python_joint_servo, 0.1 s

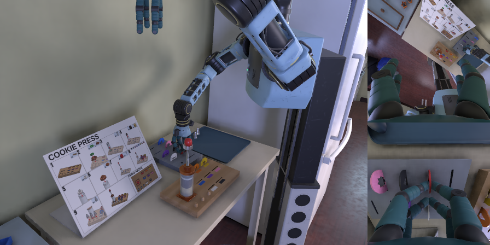R joints 43 53 -89 99 53 -61 -89, 364 -237 53, 0 0 -100, -81 58 0, 0, tips 19 -4 130, 19 9 131, -19 5 130, -19 -5 130. L joints 136 35 -100 75 -56 115 -45, 449 193 669, 0 0 -100, 0 -100 0, 112, tips 19 66 131, 19 -66 131, -19 -66 131, -19 66 131. Torso joints 887. Base. Camera 350 978 745, 1 -91 -41, -100 -2 2
right.servo_j([0.751, 0.921, -1.547, 1.728, 0.922, -1.057, -1.546])
right.gripper.move(0.000)
right.move_thumb(0.019, -0.004, 0.130)
right.move_index(0.019, 0.009, 0.131)
right.move_middle(-0.019, 0.005, 0.130)
right.move_ring(-0.019, -0.005, 0.130)
left.servo_j([2.377, 0.602, -1.739, 1.315, -0.980, 2.013, -0.778])
left.gripper.move(0.112)
left.move_thumb(0.019, 0.066, 0.131)
left.move_index(0.019, -0.066, 0.131)
left.move_middle(-0.019, -0.066, 0.131)
left.move_ring(-0.019, 0.066, 0.131)
torso.move(0.887)
base.move(0.000, 0.000, 0.000)

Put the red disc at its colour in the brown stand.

right.servo_j([0.763, 0.945, -1.540, 1.770, 0.930, -1.080, -1.540])
right.move_thumb(0.019, 0.016, 0.118)
right.move_index(0.019, -0.023, 0.110)
right.move_middle(-0.019, -0.023, 0.110)
right.move_ring(-0.019, 0.023, 0.110)
left.servo_j([2.378, 0.603, -1.738, 1.317, -0.980, 2.013, -0.777])
